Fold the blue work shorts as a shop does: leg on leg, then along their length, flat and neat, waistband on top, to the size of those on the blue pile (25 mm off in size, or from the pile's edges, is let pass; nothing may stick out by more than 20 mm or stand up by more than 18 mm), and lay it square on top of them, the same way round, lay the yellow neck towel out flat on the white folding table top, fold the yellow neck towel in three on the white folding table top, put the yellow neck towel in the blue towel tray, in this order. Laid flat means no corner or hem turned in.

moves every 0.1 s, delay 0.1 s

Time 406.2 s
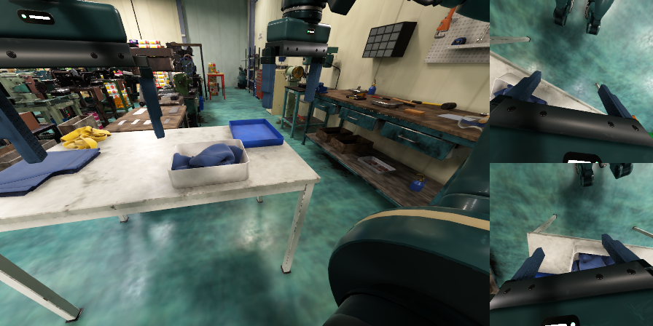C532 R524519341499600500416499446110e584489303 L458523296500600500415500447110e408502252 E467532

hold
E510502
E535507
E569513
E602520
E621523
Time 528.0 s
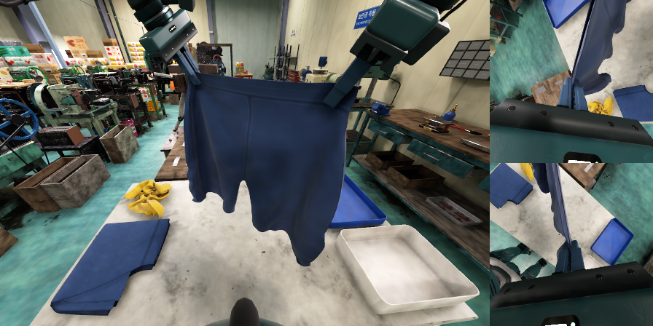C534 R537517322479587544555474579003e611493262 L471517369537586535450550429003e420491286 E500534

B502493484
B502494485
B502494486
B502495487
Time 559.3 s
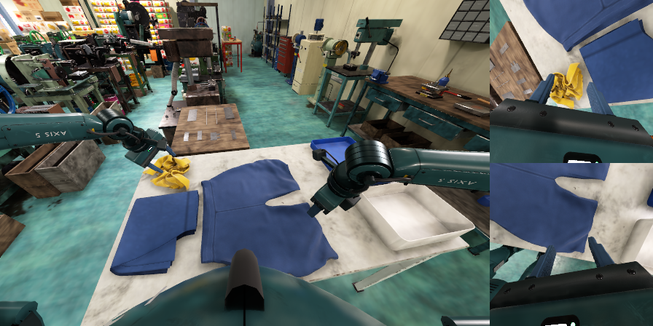C542 R554602317499597522579487560063e625537276 L430601361517591537452540422062e383525280 E500542

R532490508497498500500 L493488495496491499500
R527491506498498500500 L494490495496491500500
R516494504 L496494496
R506498502500499500505 L499498499499498500506
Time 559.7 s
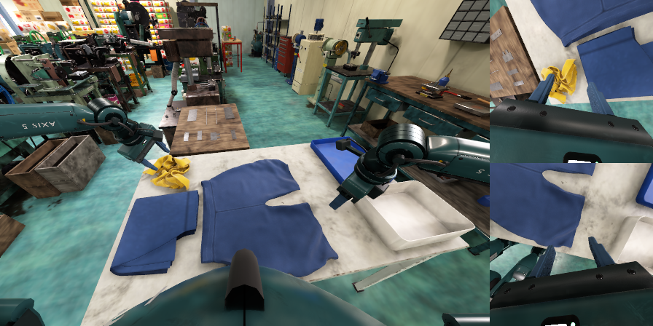C542 R569597320498598518578490562064e630537265 L428595359513593533464536414063e382523279 E500542

hold
hold
R500500500500500500497 L500500500500500500496
hold
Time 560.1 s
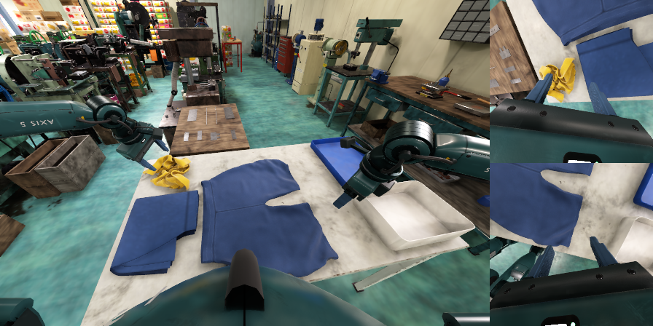C542 R572596321498598518577490563069e631537263 L427595358512594532467534412069e382523279 E500542

hold
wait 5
E492500
E472500
E449500
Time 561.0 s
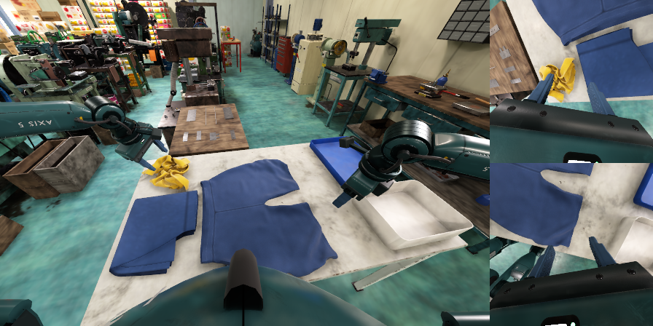C542 R570596322497598518576490565066e630537265 L425595357512594532468534412065e381523277 E499542

E438500
E450500
hold
hold
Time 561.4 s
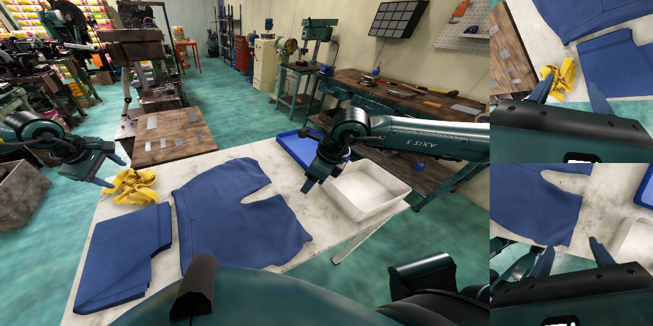C542 R548596335493598517560490580066e619537293 L399595337504594534488534407065e374523250 E486542

hold
hold
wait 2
R504505500499507500500
R507511499498513501503e502499497
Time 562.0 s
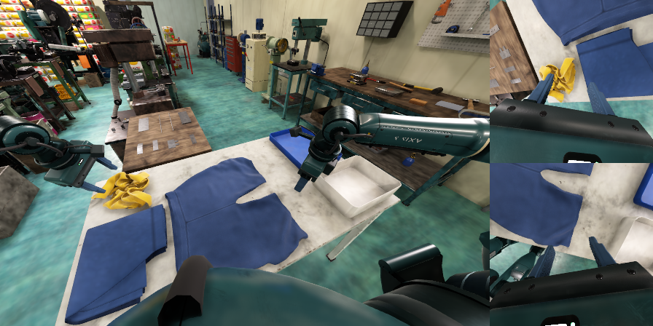C542 R546596336493598517558490581066e618537296 L397595335504594534490534407065e374523247 E485542

R510514499497516501500
R510513500498516501495
R510514500498516501500
R510514500498516501500
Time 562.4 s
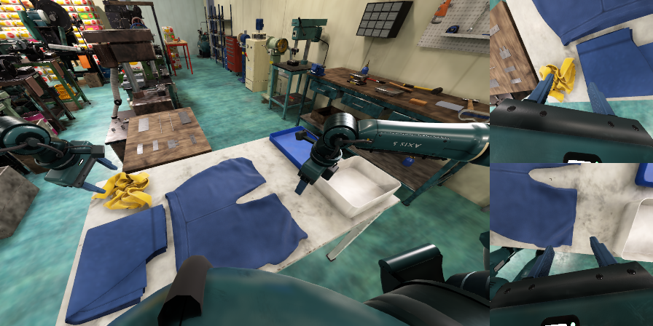C542 R549601336495599515571493570069e619538294 L397595335504594534490534407065e374523247 E485542

R511515500498516501500
R512517500498516501500
R512517500498516502500
R512517500498516502500
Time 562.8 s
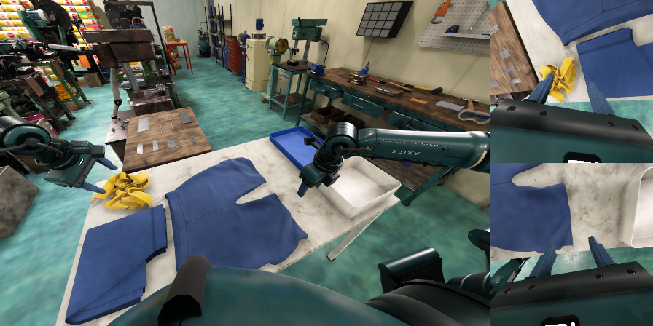C542 R554608336497599513587497549064e620540293 L397595335504594534490534407065e374523247 E485542

R512517500498516501503
R512518500498516501500
R511518500498516501495
R511518501498516501494
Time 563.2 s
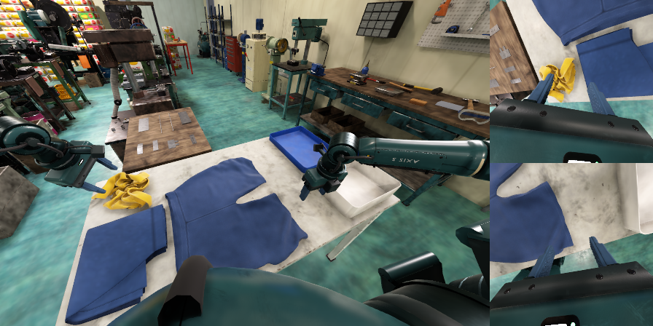C542 R559615336497599510596500528067e621541291 L397595335504594534490534407065e374523247 E485542

R510518500498516501500
R510517500498516501500
R509517499498516501500
R508518499498516501500
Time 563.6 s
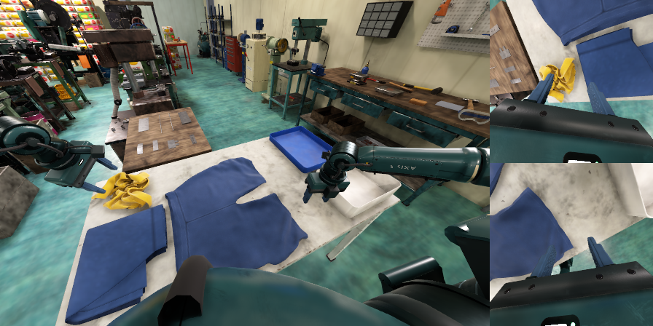C542 R563622336498600508600502508061e622543290 L397595335504594534490534407065e374523247 E485542

R508517499498516501500
R507516499498517500503
R507516499499518500500
R506517499499518500494
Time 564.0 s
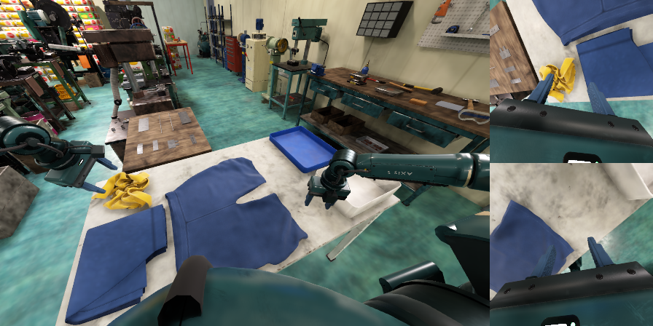C542 R566630335498600505598503481064e621545290 L397595335504594534490534407065e374523247 E485542

R506517499499517500500
R505518499499517500500e496502506
R505518499499518500500
R505517500499518500500
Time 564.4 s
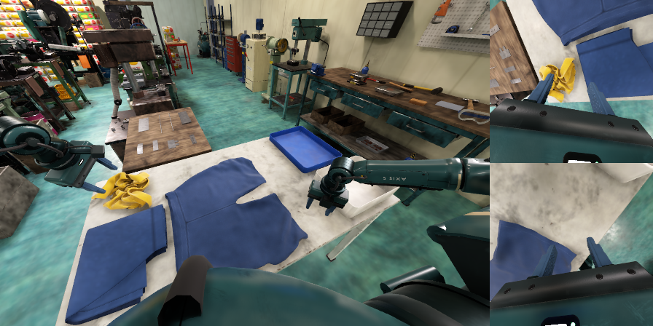C542 R569637335500600504590502457058e620546291 L397595335504594534490534407065e374523247 E485542

R505517499498518500500
R505517499498518500500
R504516499499517500503
R504514499499517500497
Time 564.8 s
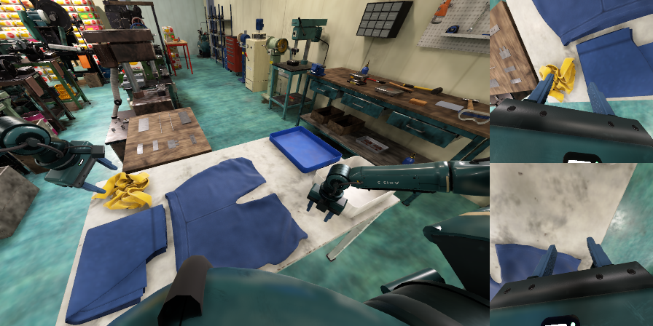C542 R571644335500600501576501435058e619548293 L397595335504594534490534407065e374523247 E485542

R503513499499518500500
R503511499499517500500
R502507499499510500500
hold
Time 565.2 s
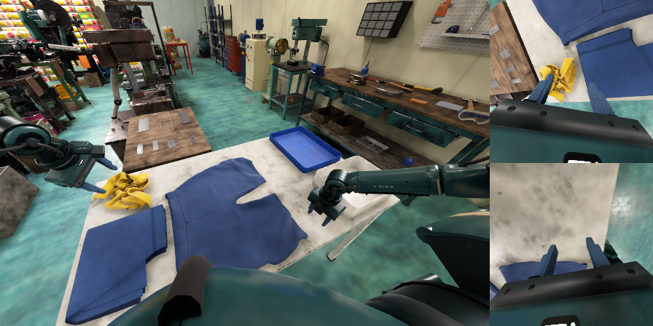C542 R572650334500600500557500418055e618550295 L397595335504594534490534407065e374523247 E485542

hold
R500499500500500500500
hold
R500500500
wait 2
R488500495500500500491
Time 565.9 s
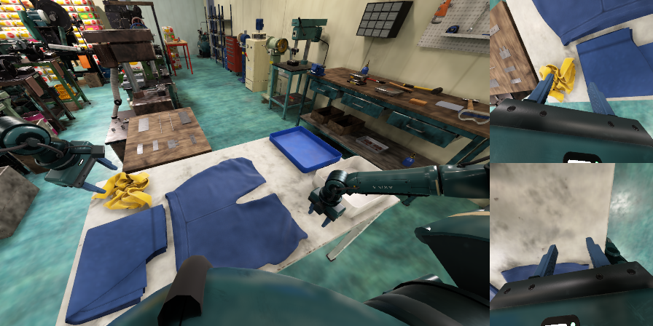C542 R572651334500600499554499416055e617551295 L397595335504594534490534407065e374523247 E485542

R476501490500500500482e493501510
R468501488 L499500500
R468501488500500500487
R470501487
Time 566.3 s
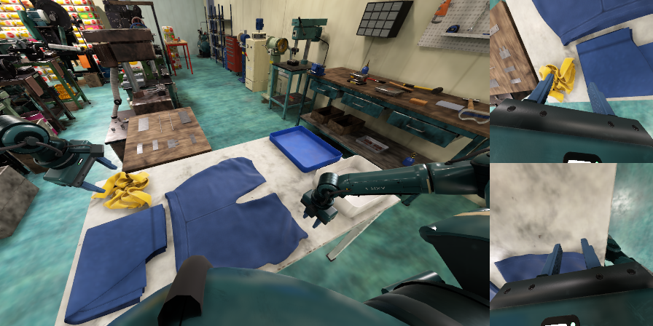C542 R563650330500600499554499416032e615551298 L397594335504594534490534407065e374523246 E485542

R474502489
R481504492
R487508494
R491512496
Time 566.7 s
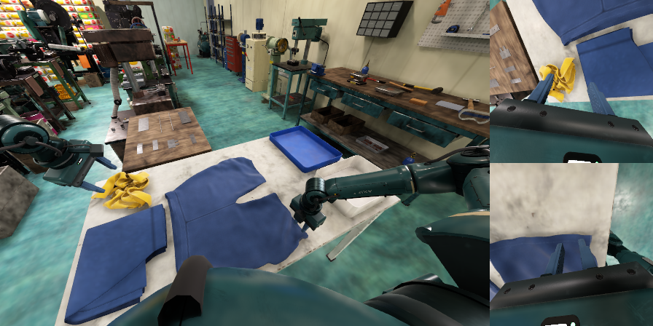C542 R553652326501600499554499416028e610553303 L396594335504594534490534407065e374523246 E485542

R493513497
R497508498
hold
R500500500
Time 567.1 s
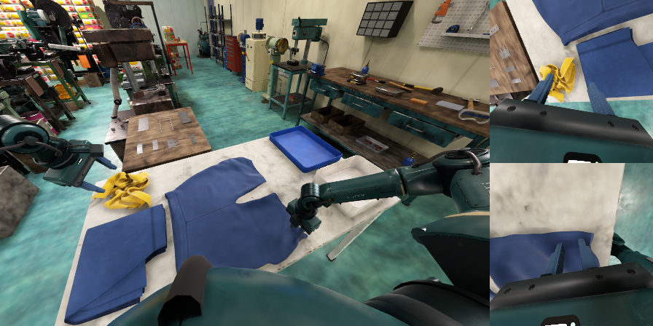C542 R551656325500600499554499416028e608556305 L396594335504594534490534407065e374523246 E485542

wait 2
R500503500
R500506500
R500507500
R499507500
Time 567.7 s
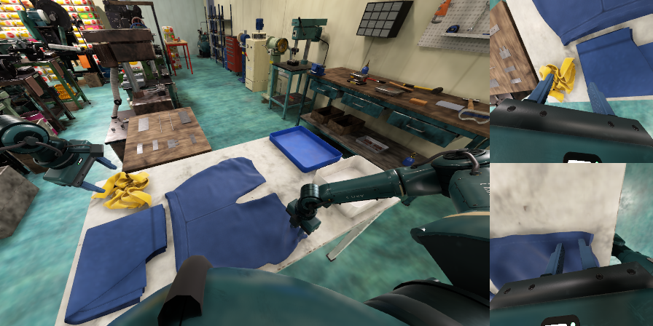C542 R551657325500600499554499416028e607557305 L396594335504594534490534407065e374523247 E485542

hold
hold
hold
R502502497
R503502495
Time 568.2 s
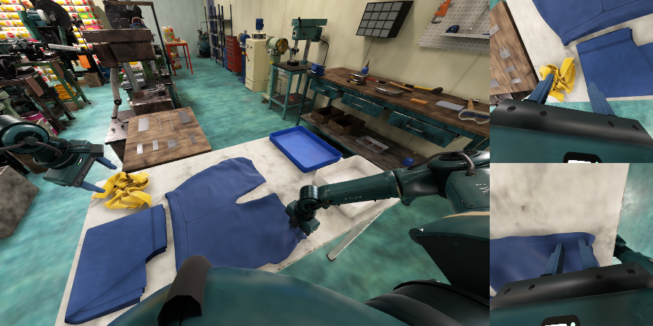C542 R550658325500600499554499416028e607558305 L396594335504594534490534407065e374523247 E485542

R504502493
R504502493e502497499
R505502493
R505503493
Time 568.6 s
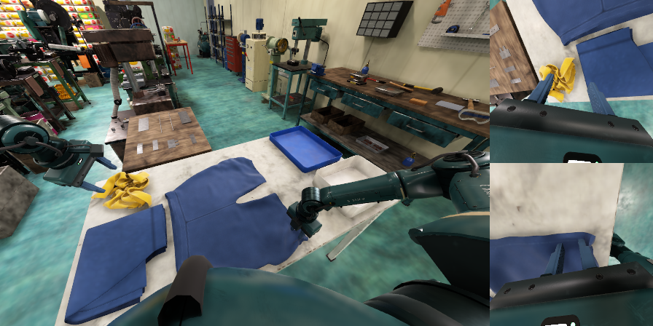C542 R551658323500600500554500416028e608557304 L396594335504594534490534407065e374523247 E485542

R505503492
R505503492
R504503494
hold
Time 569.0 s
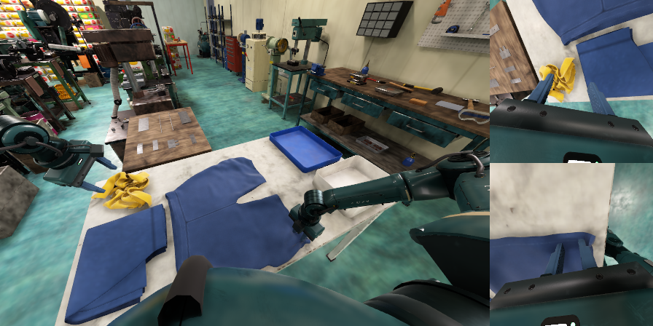C542 R553658321500600500554500416028e609557303 L396594335504594534490534407065e374523247 E485542

hold
hold
R502494498
R502485498500500500505
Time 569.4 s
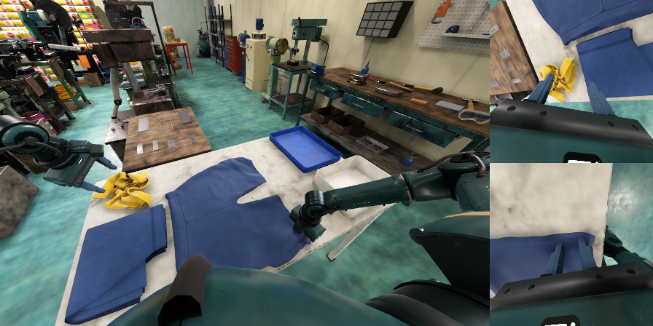C542 R553658320500600500554500416028e609557303 L397594335504594534490534407065e374523247 E485542

R501477500500500500500
R499475500500499500510
R497475503500493500500
R496476506500488500505
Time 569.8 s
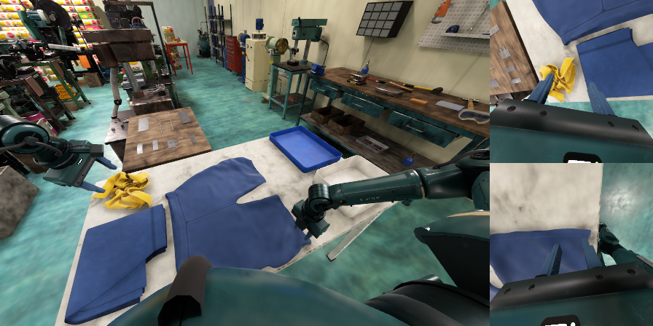C542 R553649320500600500555500417039e613553300 L396594335504594534490534407065e374523247 E485542

R494477512500485500500
R492477516500484500505
R491478518500483500500e492489510
R490479519500483500506
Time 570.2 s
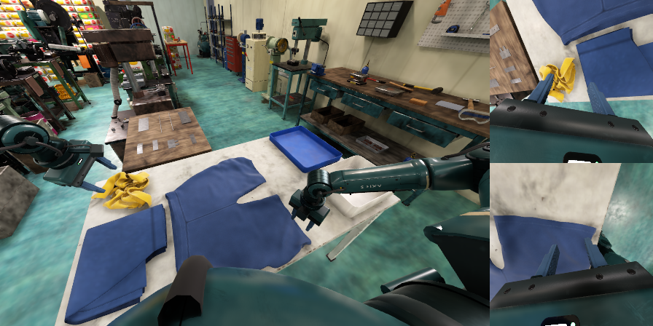C542 R551639325500600500572500431049e613549301 L396594335504594534490534407065e374523246 E485542

R490481518500484499500
R491484515500485500500
R495491509500490500500
hold
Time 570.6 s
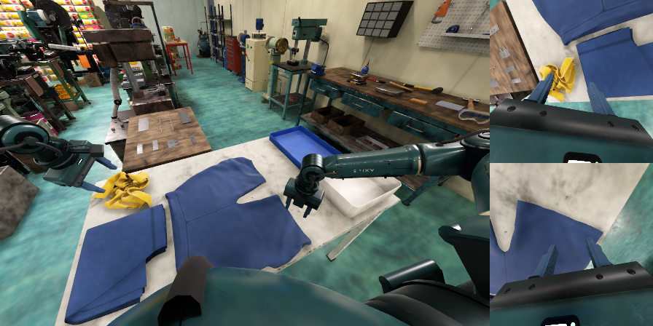C542 R547632332500600500586500449055e610546305 L396594335504594534490534407065e374523246 E485542

R500500500
hold
hold
B500496505
B501489515
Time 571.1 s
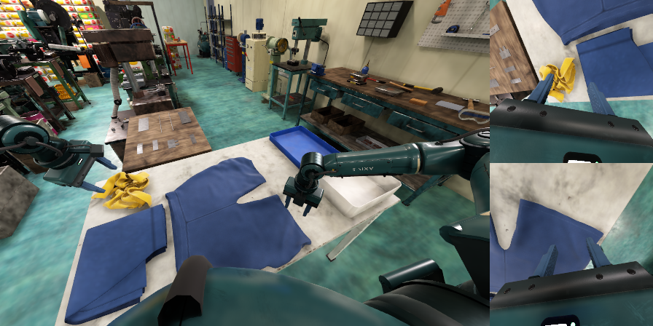C542 R547631332500600500586499450055e610546305 L397594335504594534490534407065e374523247 E485542

B502481526
B503474535
L501500501 B503470541
B503467546
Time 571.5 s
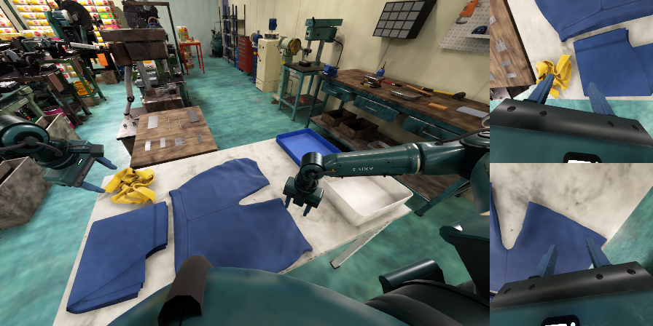C542 R547631332501600500586499450055e609546303 L397594335504594534490534407065e372523248 E485542

B504466546
B504468544
B503471539
B502477532
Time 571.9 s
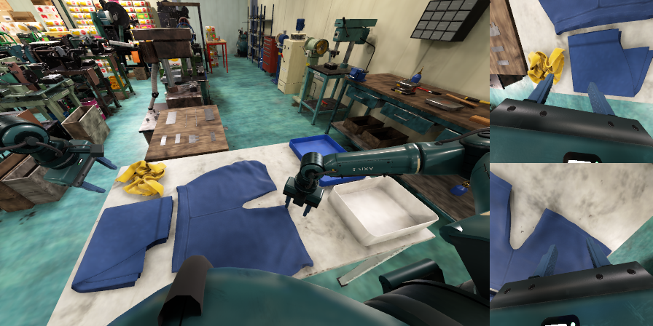C542 R547632332500600500586499450055e609545303 L396594335503594534490534407065e372523248 E485542

B501484523
B501492513
hold
hold
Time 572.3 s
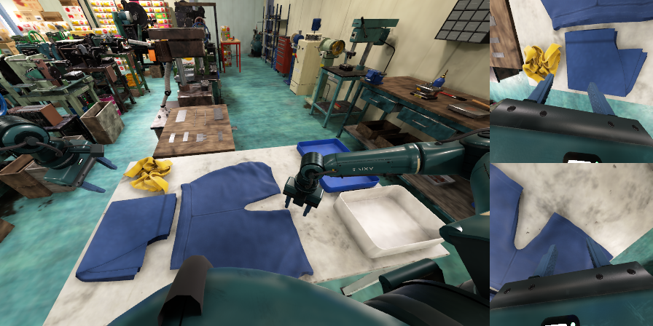C542 R547631332500600500586500450055e609546305 L396594335503594534490534407065e373523247 E485542

hold
hold
hold
R498496510503497499500 L505502505500493498503
R495493520505495499503 L510504510501487495500
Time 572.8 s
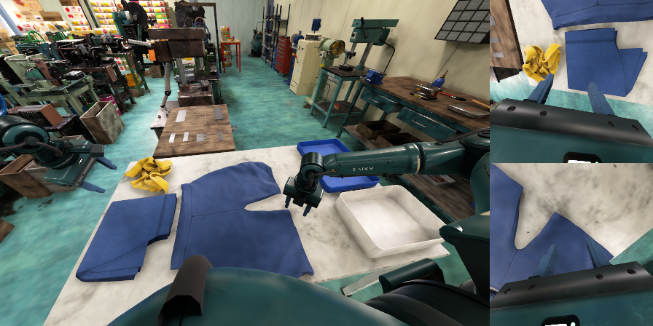C542 R547631332500600500586500450055e609546305 L396594335504594534490534407065e374523247 E485542

R494491525506494499500 L512504514501484494500
R495491524507494499495 L512504514501483494493
R495491524507493499500 L513504513501483494500
R495491524507493499500 L512504512501484494492
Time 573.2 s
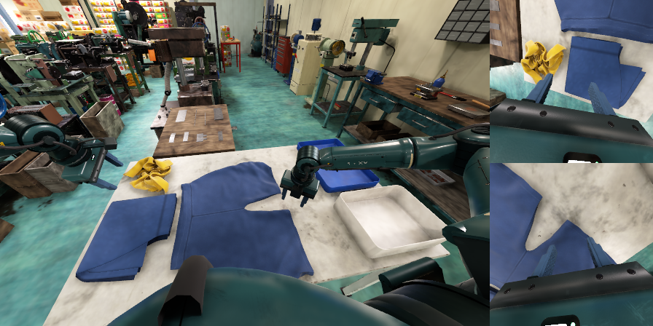C542 R545628341502600508590502457055e607545307 L401596340503593536513535407068e376523252 E485542

R495491524507493499500 L512504513501484494500
R495490523507494499500 L512504513501483494500
R494490523506494498500 L512503513501483494500
R494490524506494498500e492494507 L512504513501484494497e510497515
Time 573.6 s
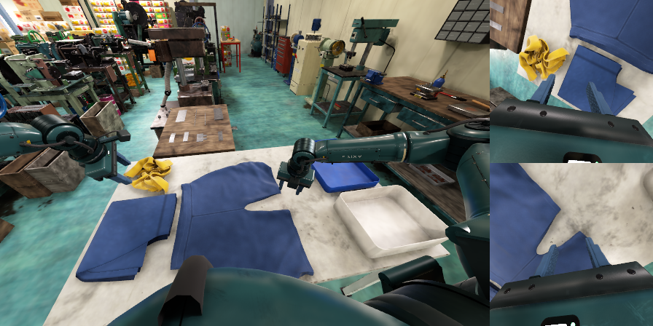C542 R543624351502598518594504466053e605544309 L406597345502593538538534414060e379523258 E485542

R494491525507493499503 L512504513500484494500
R495492525507493499500 L512504512500483494500
R494492525507493499494 L513504512501483494500
R492491524507494499500 L512503512501483494500
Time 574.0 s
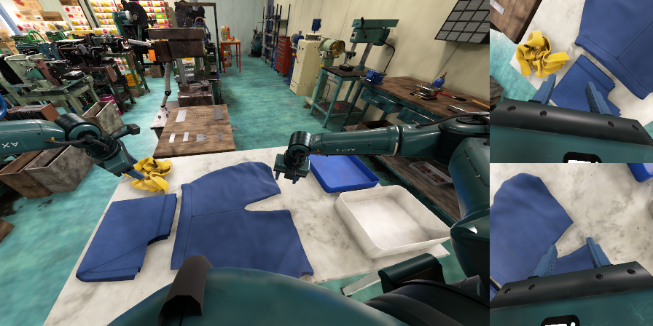C542 R540621361502596527597505476056e601542312 L411599351501592538560530426057e383522264 E485542

R493491524507494499500 L511504512501484494500
R494491524507493499500 L511504512501484495496
R494491524507493499500e493495505 L512504512501484495500
R495491524507494499500 L513503512501483494500
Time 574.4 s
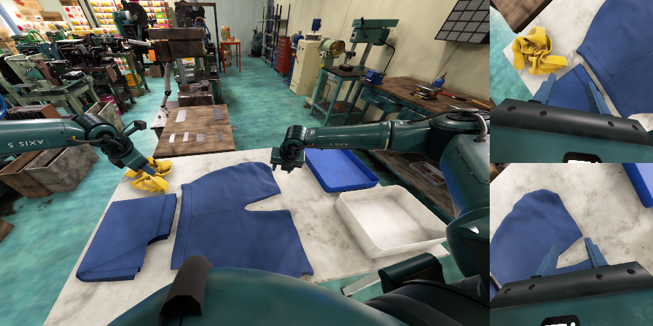C542 R538618370501594535599505484050e598542314 L415601355500592540576526440057e387523270 E485542

R494491523506494499500 L512504512501483494500
R494491523506494498503 L512504512501484494497
R493491524507493498500 L513504512501484494500
R493491524507493499494 L512503512501483494500
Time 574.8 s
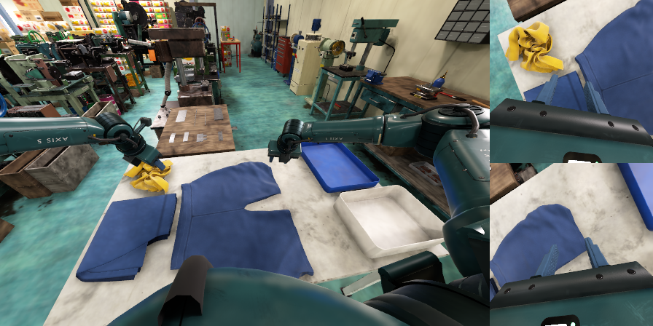C542 R535613381498590544600504495053e595540316 L421602361498591540591518464050e392524275 E485542

R494491524507494499500 L512504513501483494500e516501513
R494491523507494499500 L512505513501484494500
R494490523507493499500 L512505513501484494500
R494490522506493499500e492496504 L511504512501484495496
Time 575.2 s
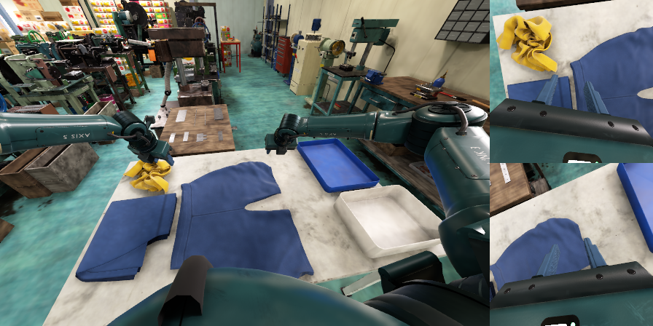C542 R532609391495585553600502505047e592540318 L426603367496591541599510487050e399525281 E485542

R494490523507494499500 L511504512501484495500
R494491522506495499500 L511504511501485495500
R496495513504496499503 L507503507500490496500
R499497505
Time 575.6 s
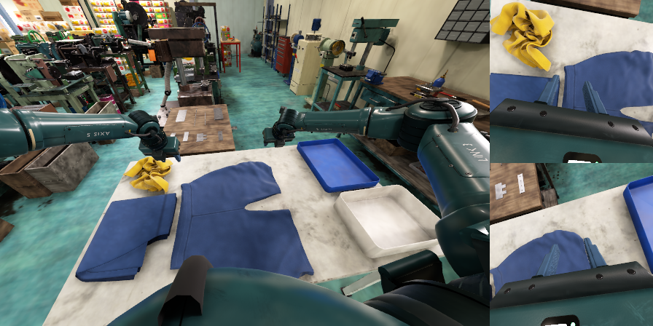C542 R530606399492580559599500513047e588539320 L430605371494591541600503507046e405527285 E485542

R501499500501500500496
hold
hold
hold
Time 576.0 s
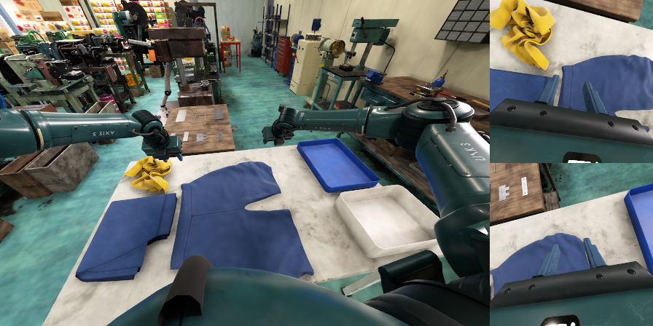C542 R529604402491579561599499516046e588539320 L431605373494591540599501514046e406527286 E485542

hold
R500501500 L500500500
R500504500 L500504500
R500510500e500509500 L500510500e500509500
R500518500e500517500 L500518500e500517500
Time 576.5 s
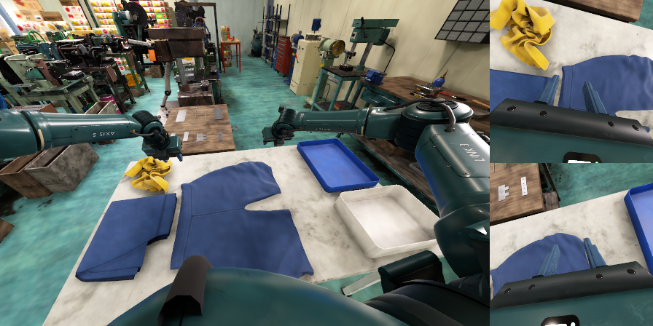C542 R530605402491579561599499515046e588540320 L431606373494591540599501513046e406528286 E485542

R500525500e499523500 L500525500e500523500
R500526500e499523500 L500526500e501523501
R499523500e500522500 L500524500e501522500
R499522500e500523500 L500522500e500522500
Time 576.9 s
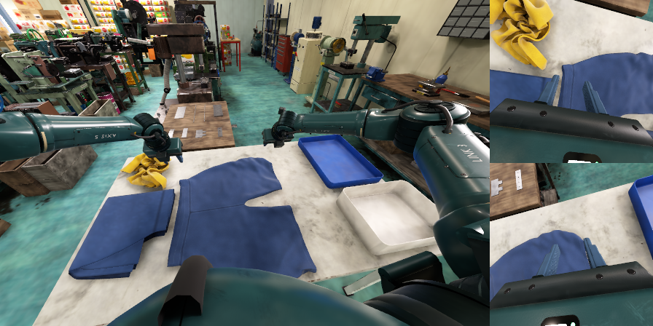C542 R530607401491579561599499515046e588541320 L431608373494591540599501513046e406529286 E485542

R500519500e500521500 L500520500e499521499
R501521500e500521500 L500521500e500521500
R500520500e500520500 L500521500e500521500
R500521500e500521500 L500520500e500520500
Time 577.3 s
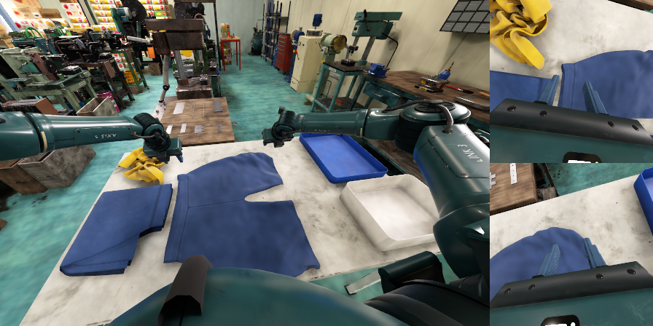C542 R530607402491579561599499515046e588540320 L431607373494591540599501513046e406528286 E485542

R500519500e500519500 L500519500e500519500
R500519500e500519500 L500519500e500519500
R500518500e500519500 L500519500e500519500
R500515500e500518500 L500516500e499517499
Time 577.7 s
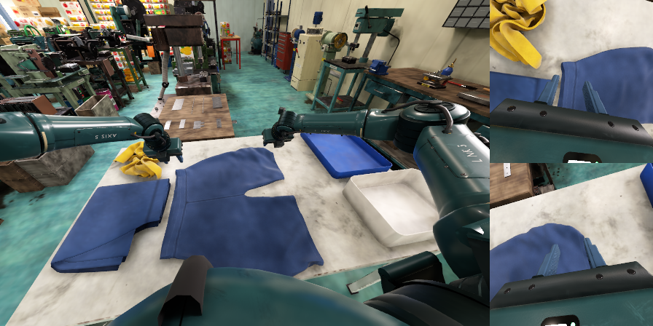C542 R530607402491579561599499515046e588540320 L431608373494591540599501513046e406528286 E485542

R500510500e501513500 L500509500e499513499
hold
hold
L500500500
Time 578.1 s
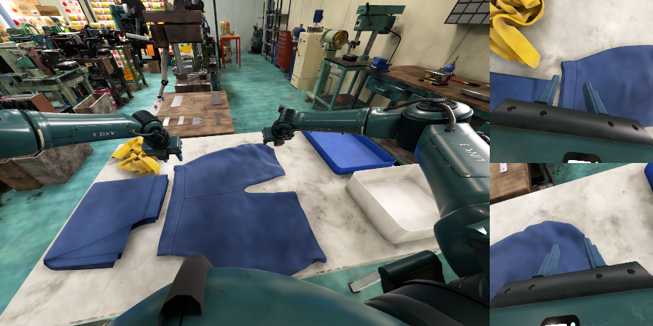C542 R529605402491579561599499515046e588540320 L431606373494591540599501513046e406528286 E485542

hold
hold
R494510517 L501514511500500500503
R489520533 L503527523
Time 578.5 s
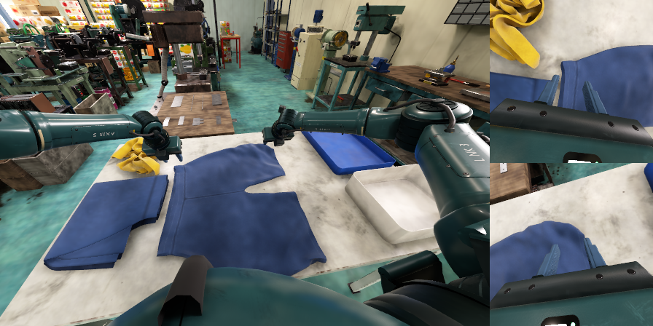C542 R529605402491579561599499515046e588540320 L431606373494591540599501513046e406528286 E485542

R486528538499499500500 L503535527500500500495
R489527532 L501531523
R493523519 L501525514
R496522509 L500521507
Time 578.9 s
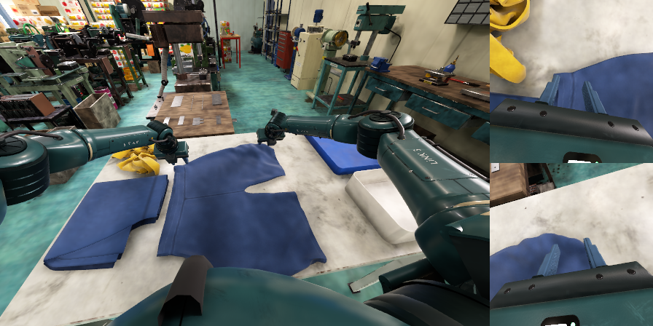C542 R525615415491580560599499516046e573547325 L432618382494591540599501513044e415540292 E485542

R499521503 L500517503
R500519501 L499514502
R500516501 L500512502
R500515501 L500510501
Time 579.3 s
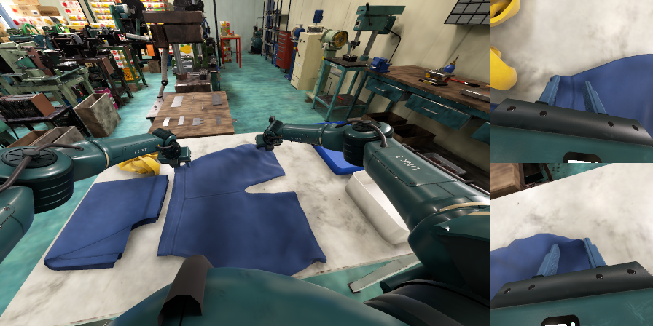C542 R524624417491579560599500516046e568553325 L432626384494591540599501513044e419547293 E485542

R500509501 L501506500
hold
hold
hold
R499506499499500499494 L501506500499500500494
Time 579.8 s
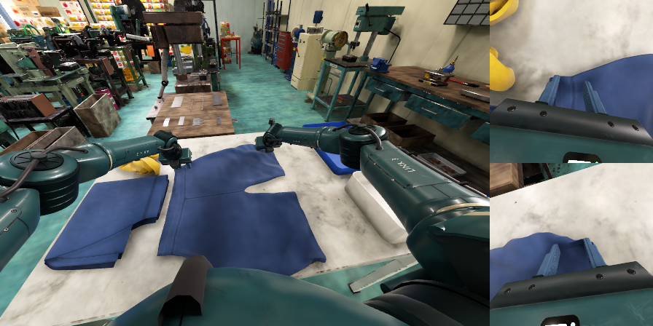C542 R524626418490579561599500516046e566555326 L432627385493591541599501513044e420549294 E485542

R498506499499500499490 L502506500499500499490
R498506499 L503506500
R499506500499501499493 L503506500499500500494
R499506500 L504505500499500500500
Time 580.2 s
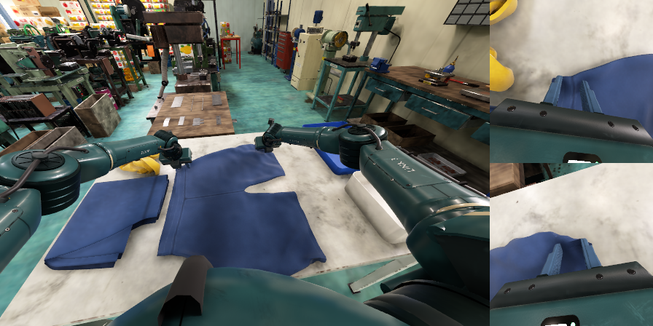C542 R523626418490579561599500516036e566555326 L432627385493591541599501513035e421549294 E485542

R499506499499500499494 L505505500499500499494
R498506499
R498506499499500499495 L504505499500500500495
R497506499 L504505499
